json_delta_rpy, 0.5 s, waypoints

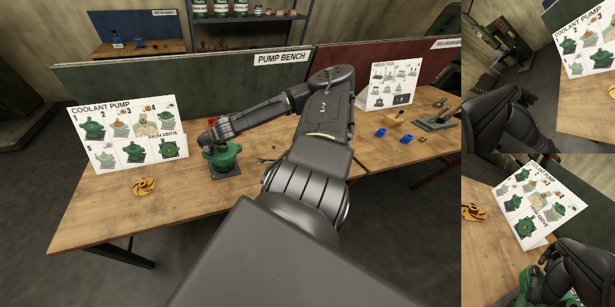R 436 -373 122, 8 5 -100, 98 -19 7, 14, tips 14 21 90, 14 58 92, 5 36 62, -8 33 56, -18 33 50. L 559 102 305, 0 0 -100, -100 0 0, 81, tips 13 10 103, 18 -89 104, 3 -90 105, -11 -90 102, -24 -88 86. Base. Head -56 48. Camera 98 -67 597, 38 -56 -74, -83 -56 0

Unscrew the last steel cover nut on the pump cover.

{"right": {"position": {"x": -0.3, "y": 0.5, "z": -4.1}, "rotation": {"roll": 0.5, "pitch": 0.0, "yaw": 1.4}, "grip": 0.05, "thumb": {"thumb_x": 0.6, "thumb_y": 4.7, "thumb_z": 0.0}, "index": {"index_x": 1.7, "index_y": -9.4, "index_z": 0.1}, "middle": {"middle_x": 0.0, "middle_y": 0.1, "middle_z": -0.5}, "ring": {"ring_x": -0.1, "ring_y": 0.3, "ring_z": -0.4}, "little": {"little_x": 0.5, "little_y": 0.1, "little_z": -0.6}}, "left": {"position": {"x": -0.1, "y": -0.1, "z": 0.0}, "rotation": {"roll": 0.0, "pitch": 0.1, "yaw": 0.0}}, "head": {"pan": 0.1, "tilt": 0.0}}
